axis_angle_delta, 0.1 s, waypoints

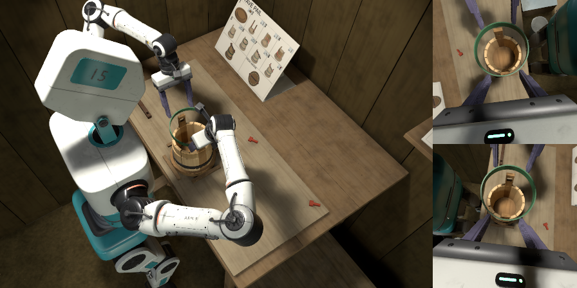R 354 -68 221, 0 45 -90, 100 0 0, 81. L 353 92 242, -1 -23 -97, -100 -1 1, 81. Base. Camera 2 -705 1299, 30 47 -83, 84 -54 0

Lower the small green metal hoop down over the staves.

right position: 0.0 1.1 -0.7; rotation: 0.99 -0.04 -0.13 1.2; gripper: 8.0
left position: -0.1 0.0 -0.9; rotation: -0.87 -0.17 -0.46 1.1; gripper: 8.0
base: 0.0 0.0 0.0
